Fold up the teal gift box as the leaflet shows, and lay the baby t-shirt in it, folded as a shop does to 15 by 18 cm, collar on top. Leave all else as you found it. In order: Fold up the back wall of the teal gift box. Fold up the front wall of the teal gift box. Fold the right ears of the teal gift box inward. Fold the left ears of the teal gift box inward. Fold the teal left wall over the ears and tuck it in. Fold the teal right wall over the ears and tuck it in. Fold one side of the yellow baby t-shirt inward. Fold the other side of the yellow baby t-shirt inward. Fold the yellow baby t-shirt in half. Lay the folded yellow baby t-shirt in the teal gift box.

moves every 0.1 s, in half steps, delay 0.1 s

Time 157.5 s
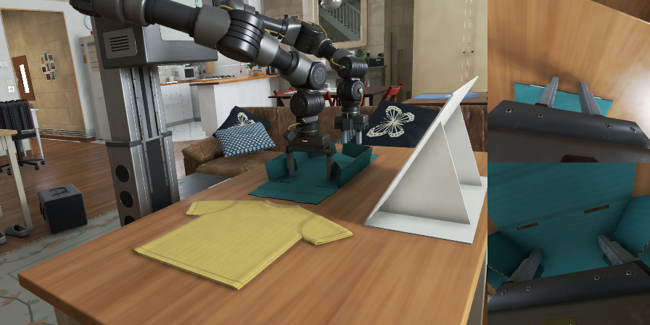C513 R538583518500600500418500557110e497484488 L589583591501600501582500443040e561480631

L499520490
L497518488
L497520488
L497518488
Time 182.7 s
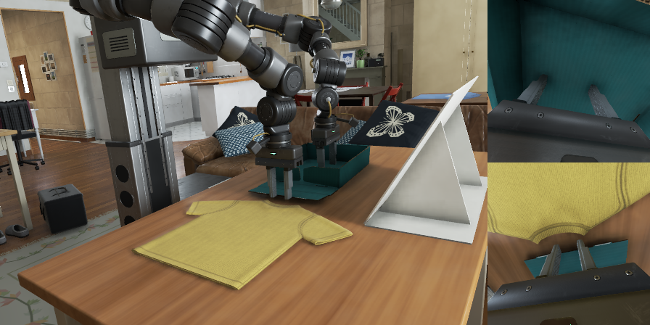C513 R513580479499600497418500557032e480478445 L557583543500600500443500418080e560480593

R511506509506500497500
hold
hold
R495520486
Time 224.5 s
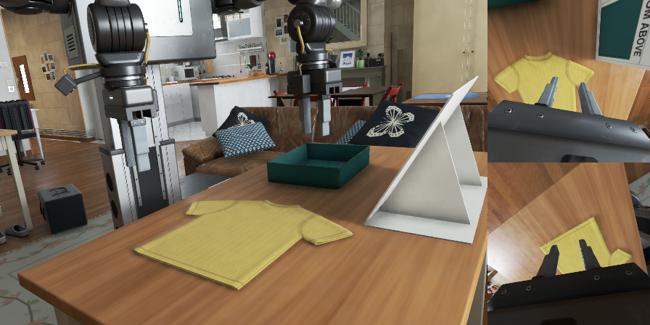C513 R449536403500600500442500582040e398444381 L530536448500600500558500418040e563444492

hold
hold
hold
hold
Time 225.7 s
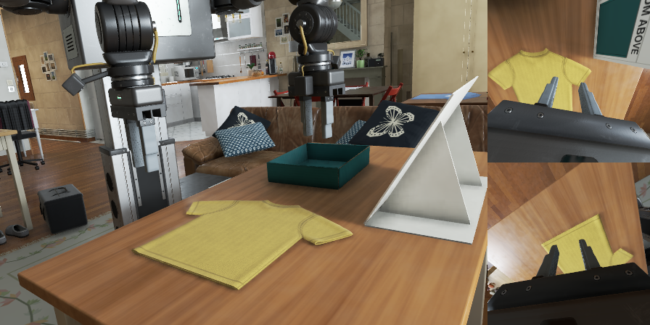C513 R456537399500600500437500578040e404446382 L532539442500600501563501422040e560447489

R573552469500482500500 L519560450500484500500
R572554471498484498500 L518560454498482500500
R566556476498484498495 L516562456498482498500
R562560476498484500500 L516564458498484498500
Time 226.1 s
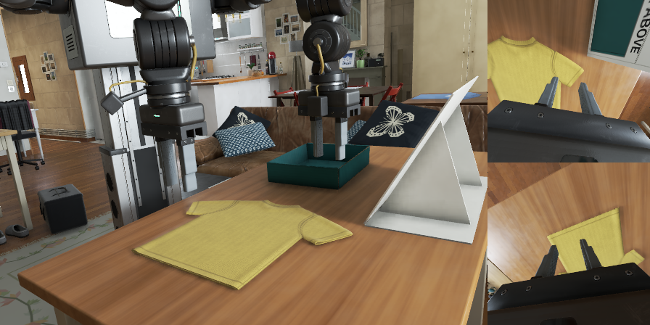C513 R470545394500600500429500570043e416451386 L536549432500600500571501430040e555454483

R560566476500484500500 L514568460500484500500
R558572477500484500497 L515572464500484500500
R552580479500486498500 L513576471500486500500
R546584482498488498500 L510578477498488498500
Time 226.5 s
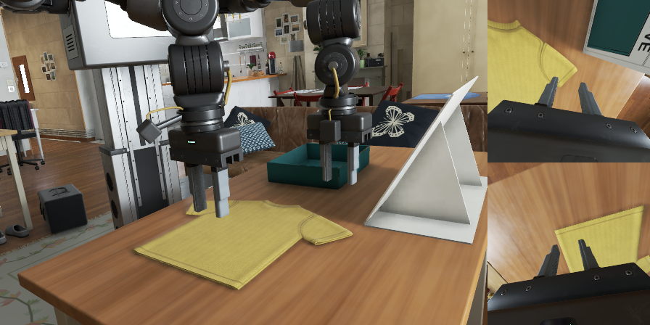C513 R481556389500600501422499562037e428459393 L538560425499600501578501438040e547463478

R535588487 L506578483
R529590489 L503578486
R517596492500500500503 L503580490
R512594495 L501580492
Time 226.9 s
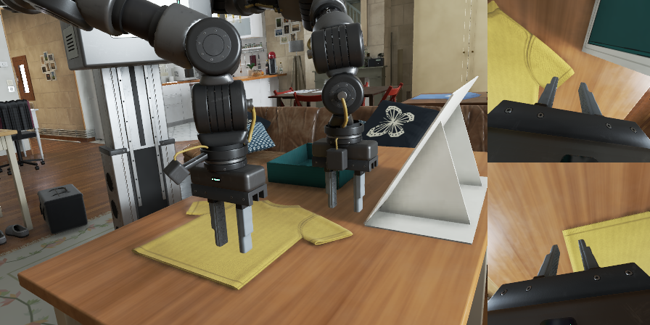C513 R487571387500600500420499560038e438471402 L539572422500600500580500440040e540473474

R506568497498500498500 L500558496
R502536500498500498496 L498532500
hold
hold
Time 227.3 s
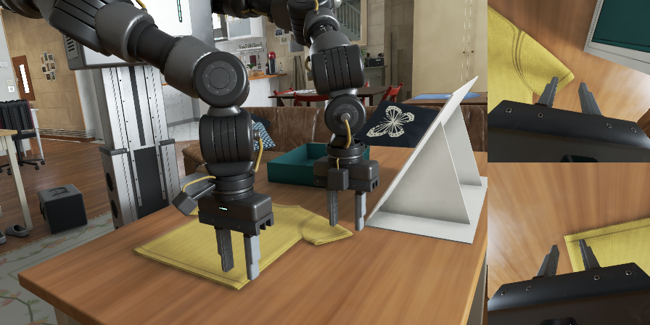C513 R488578386500600500420500560036e440476406 L539578422500600500580500440040e537477474

hold
hold
hold
hold
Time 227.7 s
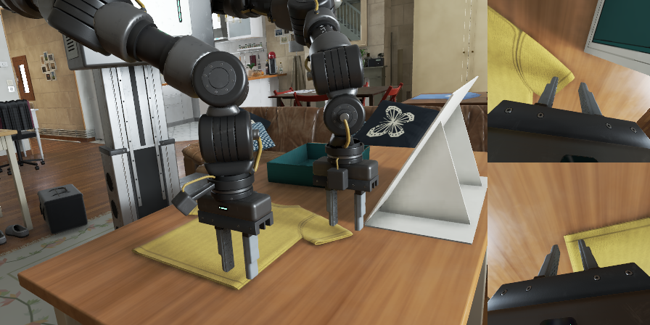C513 R488578386500600500420500560036e440476406 L539578422500600500580500440040e537477474

hold
L500514500
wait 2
R502514500
hold
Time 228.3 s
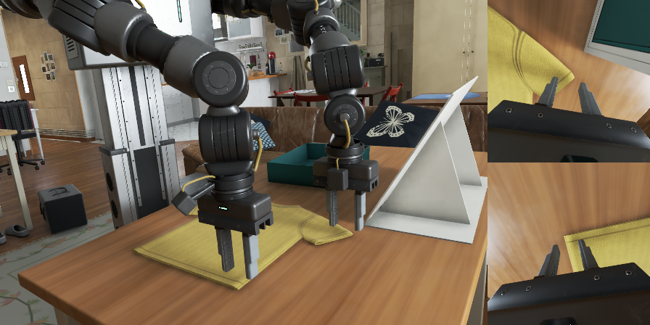C513 R488578386500600500420500560036e440476406 L539578422500600500580500440040e536477474

hold
hold
R498520502 L500520502
R498526502 L500526502
R500530504 L498532502
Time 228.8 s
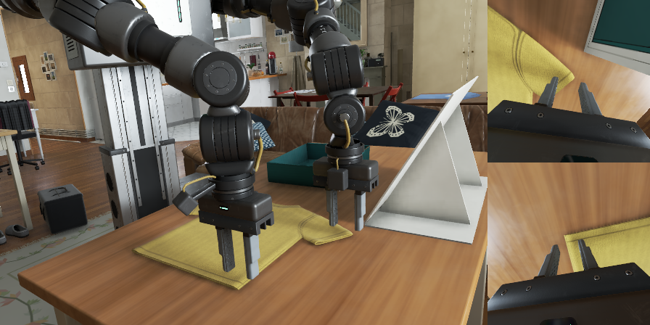C513 R488579386500600500420500560036e440477407 L539579422500600500580500440040e536478474

R500530504 L498532502
R500532504 L498532502
R498532502 L500528502
R500526502 L498524502
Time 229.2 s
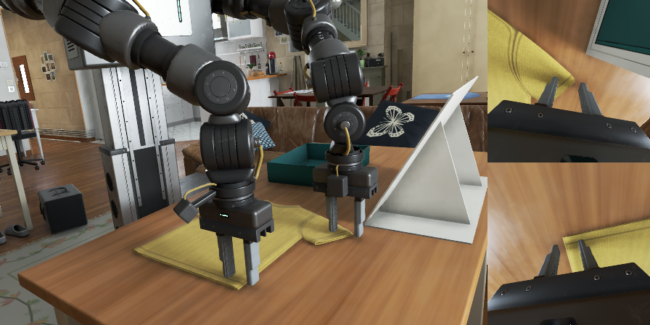C513 R488582387500600500420500560036e441480409 L539582422500600500580500440040e534481473

hold
hold
hold
R498516502500500500495 L498518502500500500495
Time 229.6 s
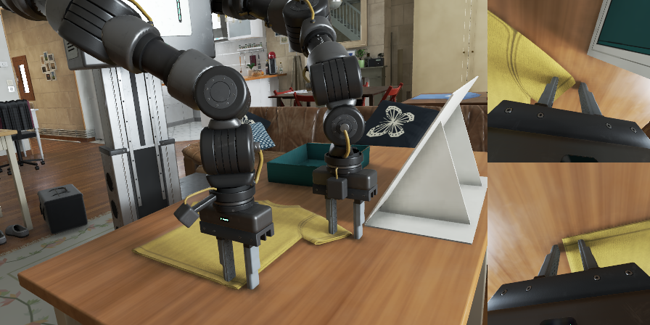C513 R488583387500600500420500560036e441480409 L539583422500600500580500440040e534481473

R496516504500500500491 L496518502500500500490
R496516504 L496516504
R496516502500500500495 L498516502500500500494
R496516502 L496518504
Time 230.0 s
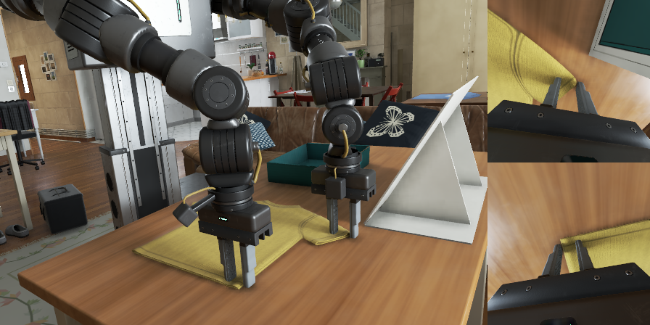C513 R487583388500600500420500560023e441480409 L538583423500600500580500440025e535481474

R496516502500500500494 L496516504500500500492
R496516502 L494516505
R496516502500500500496 L496516502500500500497
L496516502
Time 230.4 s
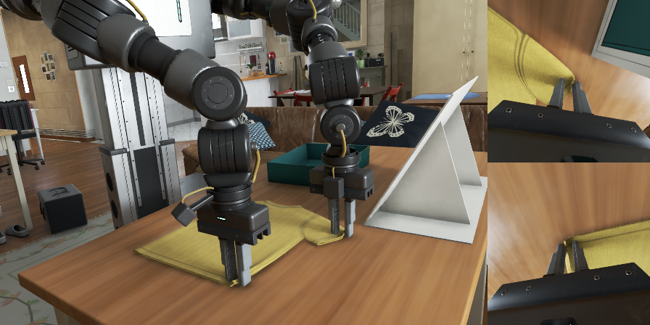C513 R487583389500600500420500560012e439480407 L537583424500600500580500440014e536480474

R496516502500500500497e497492494 L496516502500500500495e502494498
R496514502 L496516504
R496516504500500500497 L496516504500500500497
R496516502 L496516504
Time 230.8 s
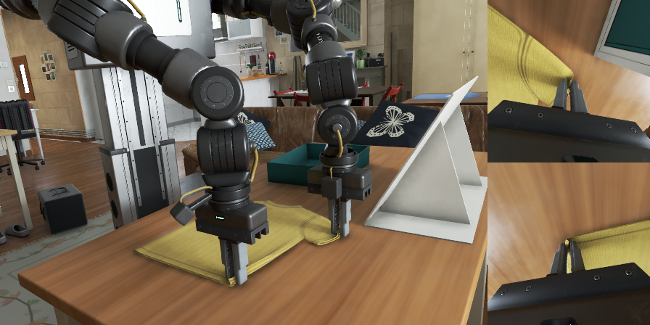C513 R486583389500600500420500560003e439478406 L537583424500600500580500440003e537479474

R496516502500500500504 L498516504500500500504
R496516502
hold
hold
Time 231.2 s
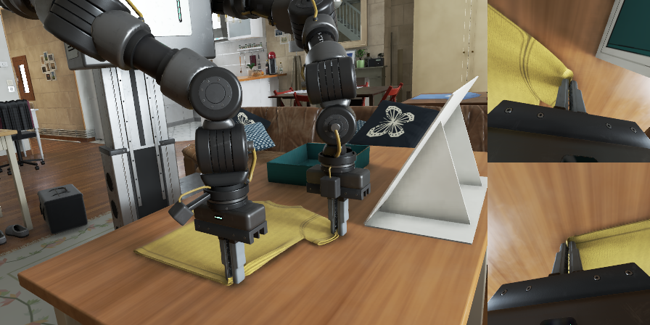C513 R485583390500600500420500560005e438478405 L536583425500600500580500440004e537479475

R500516500500500500495 L500516500502500500495
hold
hold
hold
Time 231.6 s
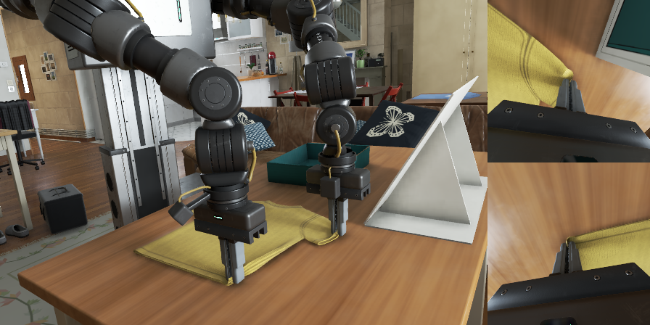C513 R485583390500600500420500560002e438478405 L536583425500600501580501440002e536479474

hold
hold
R498510500498500496500 L494498505498500496500
R496502500495500494500 L489480507495500492500
R494498503493500491500 L483464510493500491500
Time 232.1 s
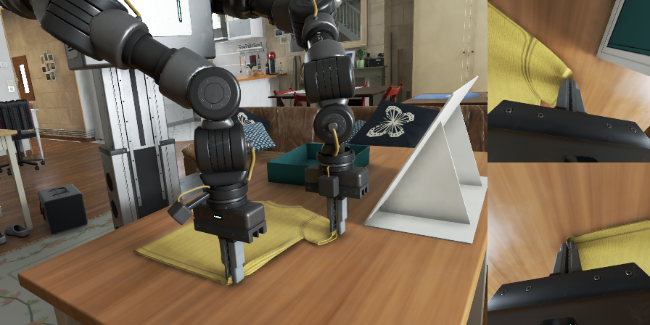C513 R485582390502600498420502560002e436477403 L535580425502600499580498440002e540477476

R492496505493500491500 L479462514493500491500
R490496505493500491500 L476466518493500491500
R493496507495500490500 L472472521493500493500
R491498507493500491500 L468476523493500493500
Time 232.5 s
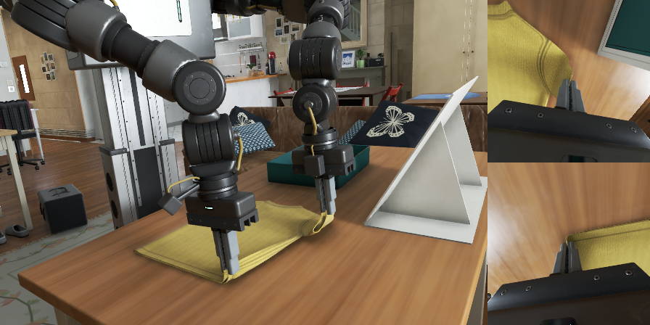C513 R484579391508599494420510559002e429474397 L531571428508599494580490440002e547471479

R489500509493500491500 L464480525493500493500
R487500509493500491500 L462482528493500491500e506480499
R487502509495500490500 L460484528493500491500e499476492
R487502509495500490500 L459486530495500490500e495484490
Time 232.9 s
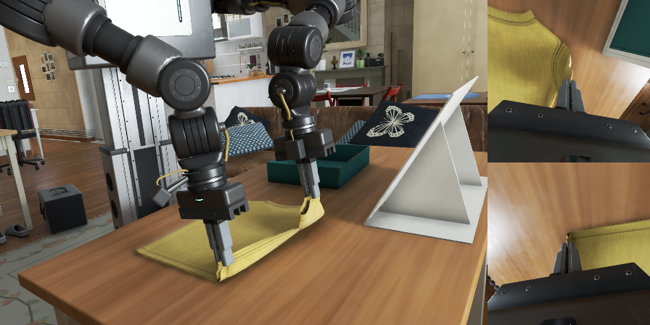C513 R481576392514598489421518559002e423472393 L524564433514598489579482441002e549466480

R487504511493500491500 L457490532495500490500e493492491
R487504511493500491500 L455494534495500492500e487494487
R487506511493500491500 L453500536495500492500
R483510512493500493500 L453508536493500491500e467496473
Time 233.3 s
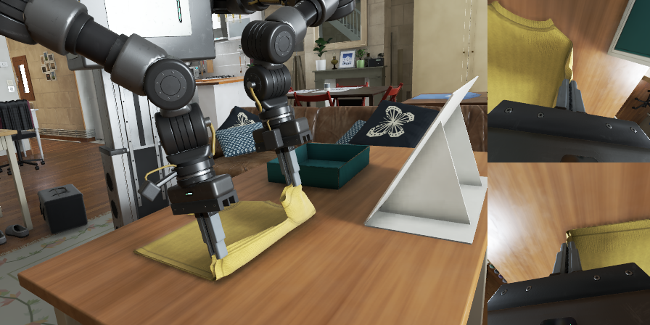C513 R479574394520597485422525558002e418471390 L515560440519597485578476442002e547465477

R483514512493500493500 L451514535493500491500e458488464
R485516511493500491500 L453520533493500491500e446486457
R485516509493500491500 L455522530495500490500e442488455
R485518511495500490500 L459528532495500490500e440504461
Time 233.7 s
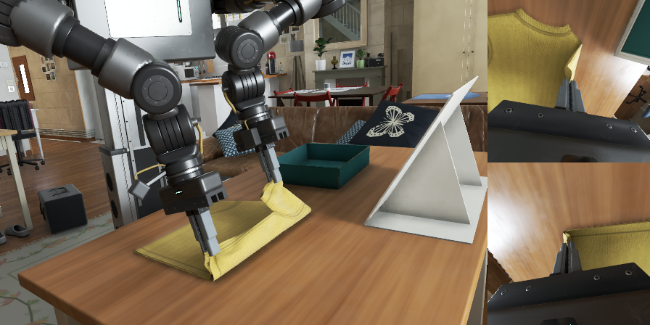C513 R476574396525595480424532556002e413472388 L506561447525595481576468443002e538463470

R485520509495500490500 L461532532495500490500e436506462
R487522511493500491500 L463538530493500491500e426512463
R489522509493500491500 L462542526493500491500e429524468
R489522509493500491500 L464546523493500491500e432536476
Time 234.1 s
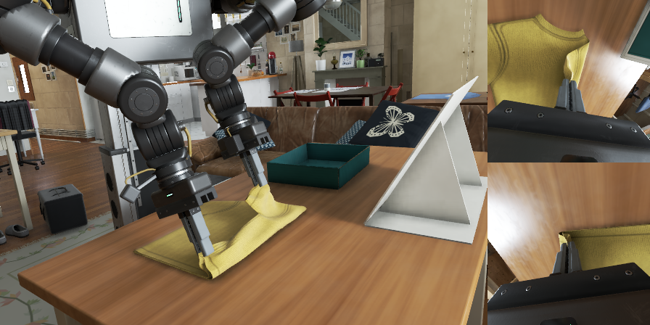C513 R473575398531592477426539555002e409474388 L499565452531592477574461445002e525465464

R491522507493500491500 L468548521493500491500
R493522507493500491500 L474550521493500491500
R492522505493500491500 L478552518495500490500
R494524505493500491500 L481552516493500491500
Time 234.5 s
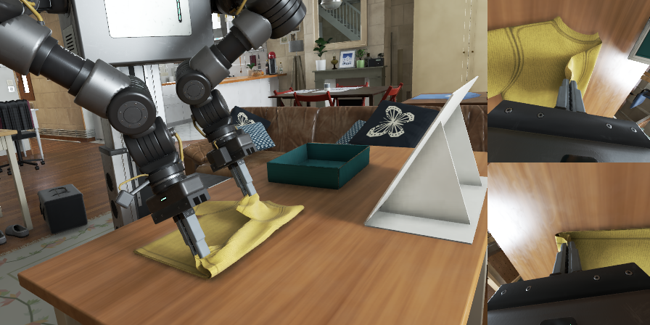C513 R472577400536589473429546553002e405477387 L493572456536589473571455446002e513474461

R496524504493500491500 L485552511493500491500
L493538507
hold
hold
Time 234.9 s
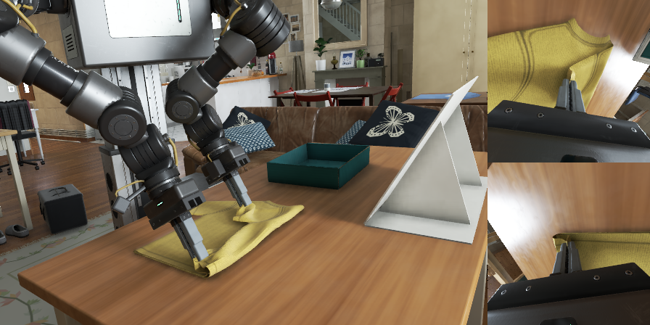C513 R471578400540587470431550552002e403479388 L491577458540587470569450448002e507481462

hold
hold
L500514500
L502516502
hold
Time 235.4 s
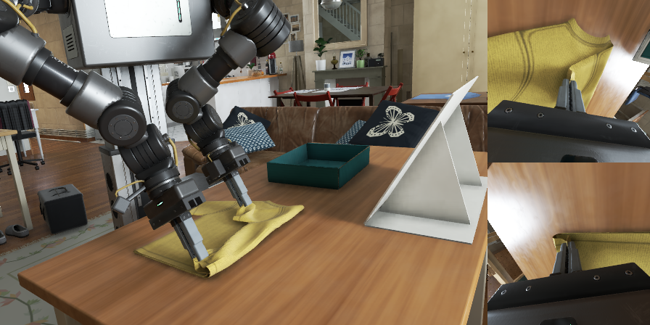C513 R471578400540587470431550552002e403479387 L491577458540587470569450448002e507481462

hold
hold
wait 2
R496518502 L498518502
R494520505e488514501 L496522502500500502500
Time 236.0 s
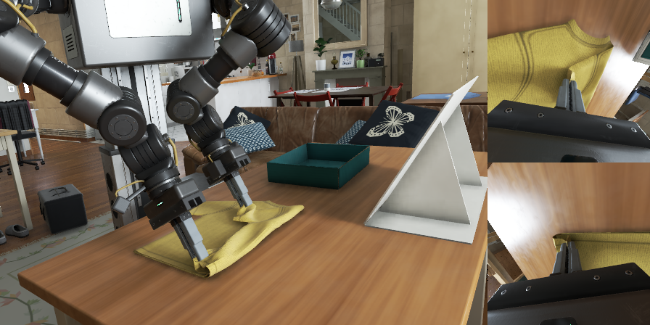C513 R471578400540587470431550552002e403479388 L492578458540587470569450448002e507481462

R491522507e480520502 L494524505
R493520507500500500514e480520502 L496522502502500502514
R498516502500500498509 L498518502502500502509
R502514498500500500520 L504514500500500500520
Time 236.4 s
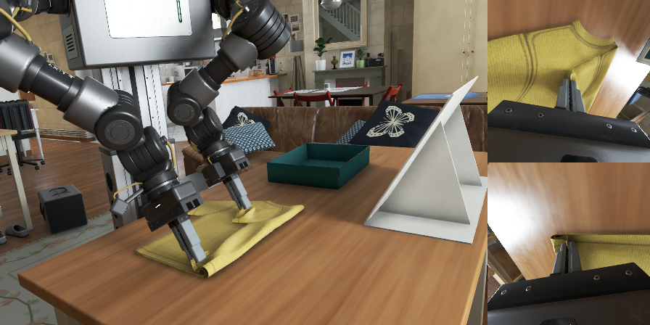C513 R470580401540587470431550552004e400482388 L491579459539588471570452447016e508482463

R506510495 L506510497
R506508497 L504510498500500500500
R496506504502500502500 L494506503502500504500
R485502513505500506500 L483502512505500508500
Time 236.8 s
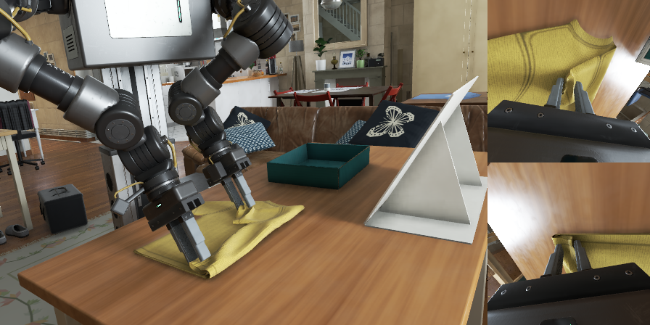C513 R470579401540587470430549552022e400482388 L491579458538588472570452447022e508481462

R476494518509500513500 L475494516509500513500
R472486523514500519504 L472486521514500519504
R472476523516500525500 L472476523518498522500e546456500
R470470523519500528510 L472468525521498526507e557452505
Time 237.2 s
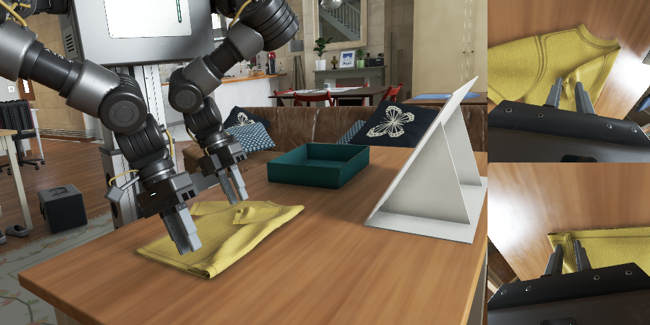C513 R465574405530593478426537556026e402477386 L486573462528594479575465444026e514476462

R468462523521500530500 L470464523521500528500e561450508
R466464521521500528500 L468464521519500528500
R477480516514500521500 L477480514514500521500
hold
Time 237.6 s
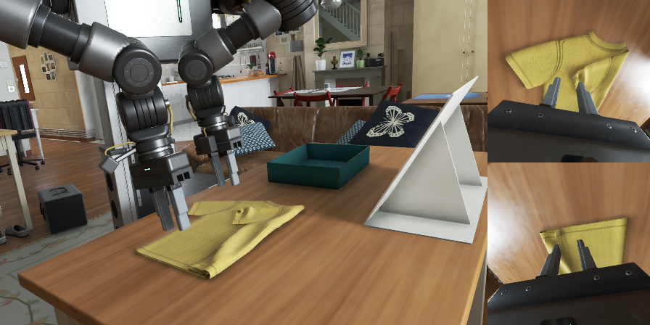C513 R459565409514598490421517559032e406468385 L481564466512599491579485441032e524468464

R498512502
hold
hold
R481510514502500504504 L481512516502500502506
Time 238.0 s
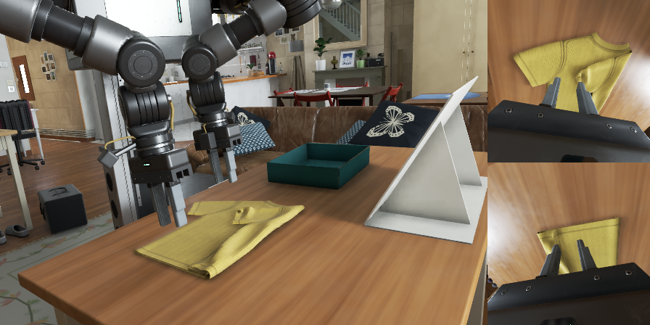C513 R459565409512599491421516559032e407468385 L480564466511599492580487441032e525468464

R464508527505500506500 L461512532505500506500
R451510537507500507500 L445512539505502508500
R447516539507500509500e494500499 L443516539505500508500
R448520541507500509500 L445520539507500507500
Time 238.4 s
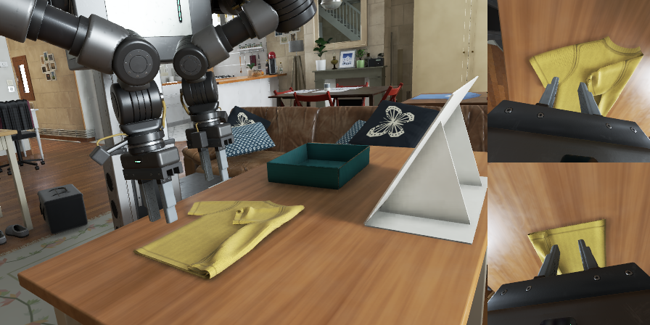C513 R451564415508600494420510559036e404468385 L472564473507600495580492440038e520471463

R453524538507500509500 L447524539507500507500
R457532536507500509500 L449532539507500509500
R459540532507500509500 L451542537505500508500
R462550526505500508500 L457554534505500506500
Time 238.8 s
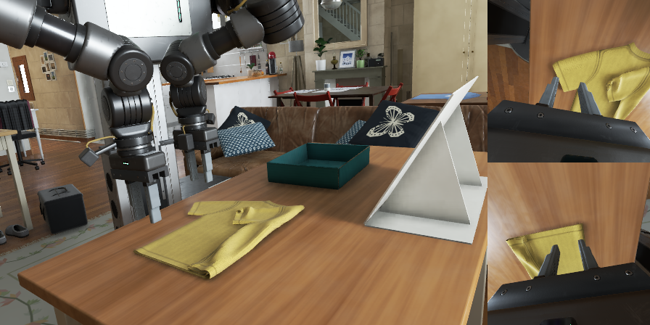C513 R442568422502600499420503560036e403471385 L462567480502600499580498440038e514477463

R470558519 L464560527502500504500e471546509
R479564512 L478568518
R489564507 L487568509e494554523
R494550505 L495554507e502544522
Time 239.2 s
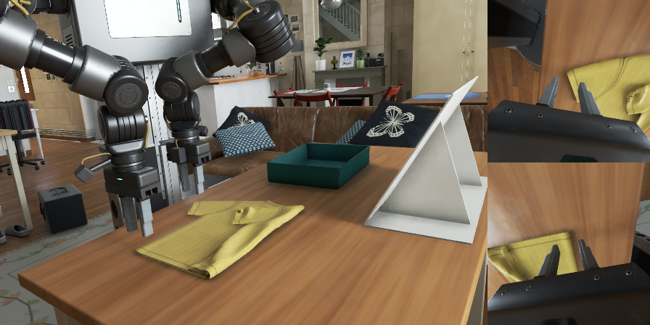C513 R438577425500600500420500560036e401478387 L457577484500600501580500440038e510487465

hold
hold
hold
R500520500 L502518500
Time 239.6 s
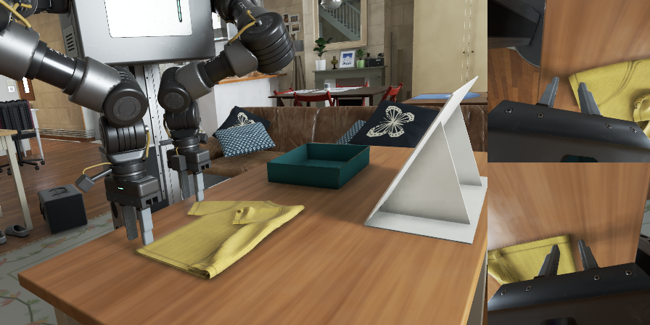C513 R438579425500600500420500560036e401480387 L456580485500600500580500440038e510490467

R502524498 L502522500
R502528500 L502526502
R502526500 L502524502
R500528502 L502524502
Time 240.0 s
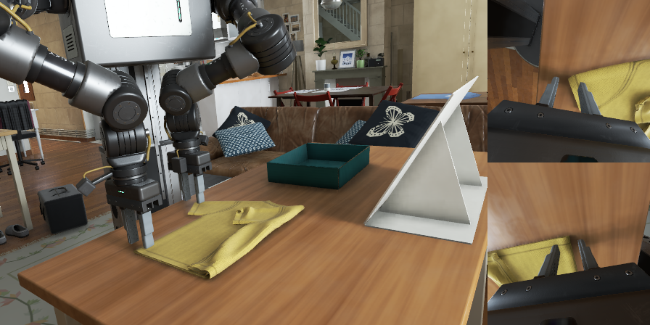C513 R438581425500600500420500560036e401481388 L457581485500600500580500440038e511491468

R500528500 L502522502
L502520502
R500518500500500500495 L502516502500500500495
R502514500 L502516500
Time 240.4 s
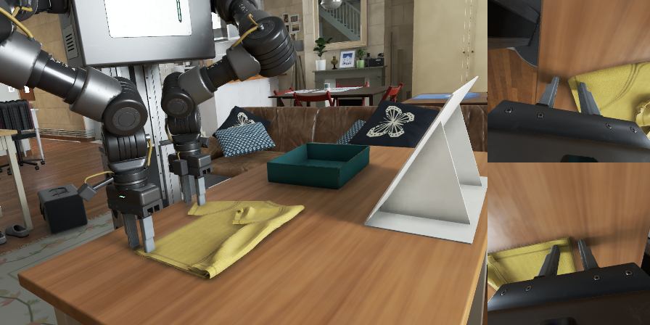C513 R438583425500600500420500560036e401482388 L457583485500600500580500440038e511492468

R502516498500500500491 L504514500500500500491
R504516498 L504514498
R504516498500500500495 L504514498500500500495
R506516497 L506514495
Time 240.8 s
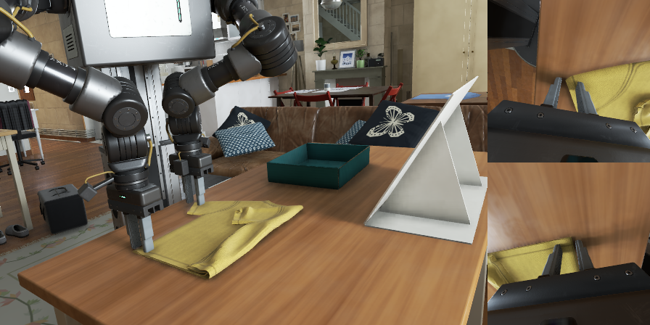C513 R438583425501600500420501560022e401482388 L458583485500600500580500440024e512492468

R504516498500500502494 L506514495500500500492
R504516496 L506514495
R504516496500500500496 L504514498500500500497
L504514498
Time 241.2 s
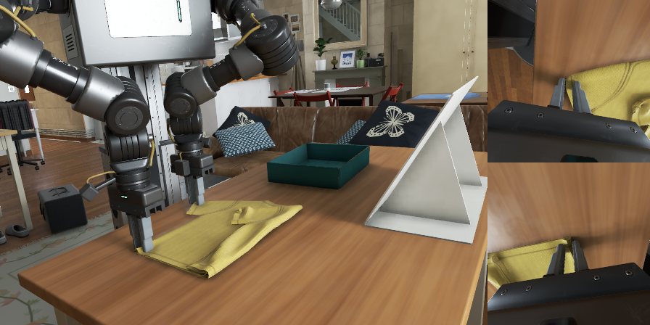C513 R439583424500600500420500560012e401482388 L459583484500600500580500440013e513491468

R504516498500500500497 L502514498500500500496
R506516497 L502516498
R506516495500500500497 L504516498500500500497
L504514498
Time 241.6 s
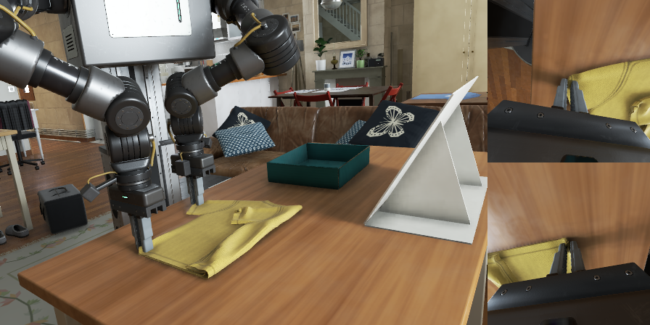C513 R440583423500600500420500560005e402482388 L459583483500600500580500440003e513491469

R504516498500500500503 L504514498500500500505
hold
R502516498 L502516498
R502516498500500500497
